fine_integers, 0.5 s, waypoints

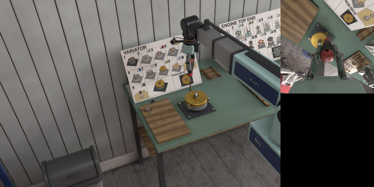R 114 -669 219, 0 0 -100, -75 -67 0, 31. Base. Camera 714 546 1120, -20 -76 -62, -94 33 -11
11399,-66941,21875,-28645,12816,-45,3141,0,0,0

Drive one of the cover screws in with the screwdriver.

11391,-66907,21581,-25944,17657,-52,2259,-7,-1,0
